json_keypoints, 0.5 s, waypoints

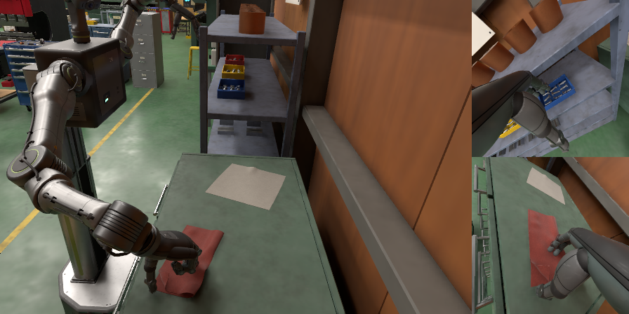R 542 -766 1101, -2 -3 -100, 70 72 -4, 81, tips 18 6 148, 28 105 149, 8 104 149, -12 48 78, -25 47 71. L 400 407 1498, 0 0 -100, -100 0 0, 114, tips 18 13 147, 25 -124 148, 5 -125 149, -15 -125 145, -33 -123 122. Camera 681 -1287 1707, 0 88 -47, 100 2 5
{"right": {"points": [544.6, -761.8, 1220.5, 506.9, -801.9, 1102.6, 577.2, -730.0, 1098.6], "thumb": [17.7, 6.2, 148.1], "index": [28.0, 105.1, 149.0], "middle": [7.8, 104.2, 149.0], "ring": [-11.8, 48.1, 78.5], "little": [-25.2, 46.5, 70.8]}, "left": {"points": [399.7, 406.6, 1617.8, 332.5, 406.8, 1497.8, 466.7, 406.5, 1497.7], "thumb": [17.9, 12.6, 147.0], "index": [25.1, -124.1, 148.4], "middle": [4.8, -124.5, 149.1], "ring": [-14.9, -125.2, 144.7], "little": [-33.4, -123.0, 122.4]}}

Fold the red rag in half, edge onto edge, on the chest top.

{"right": {"points": [546.0, -760.9, 1236.0, 519.1, -789.0, 1117.8, 564.9, -742.0, 1114.5], "thumb": [17.8, 23.6, 148.1], "index": [28.0, 85.3, 149.0], "middle": [7.7, 84.7, 149.0], "little": [-25.6, 46.5, 70.9]}, "left": {"points": [400.1, 405.8, 1617.8, 332.9, 406.0, 1497.9, 467.1, 405.7, 1497.8]}}
